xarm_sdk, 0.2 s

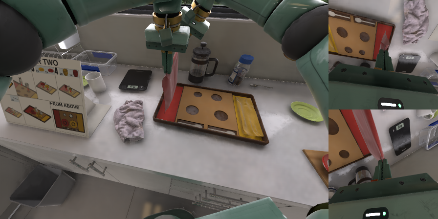R 691 -197 252, 27 33 -90, 43 80 42, 2. L 529 -104 247, 8 -5 -100, 47 88 0, 2. Base. Head -12 48. Camera 172 -17 455, 65 -14 -74, -21 -98 0
right.set_servo_cartesian([691.3, -197.1, 252.4, 155.0, 4.4, 149.7])
right.set_gripper_position(13)
left.set_servo_cartesian([528.9, -104.4, 247.2, -179.9, 5.3, 151.8])
left.set_gripper_position(13)
base.move(0.0, 0.0, 0.0)
head.move(-12.0, 48.0)

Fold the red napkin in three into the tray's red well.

right.set_servo_cartesian([690.5, -197.2, 253.0, 154.9, 4.4, 149.7])
right.set_gripper_position(8)
left.set_servo_cartesian([528.0, -104.4, 247.6, -179.9, 5.3, 151.8])
left.set_gripper_position(7)
base.move(10.8, 16.7, 0.6)
head.move(-11.9, 48.0)
